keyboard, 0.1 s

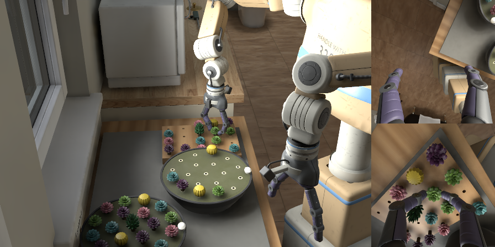R 84 920 1450, 0 100 0, 75 0 -67, 26, tips 0 -20 145, 0 23 146. L 208 683 757, 0 100 0, -47 0 88, 126, tips 0 75 146, 0 -74 147. Base. Camera 982, -1 53 85, 100 2 0

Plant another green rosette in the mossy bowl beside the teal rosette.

R> r11 x15
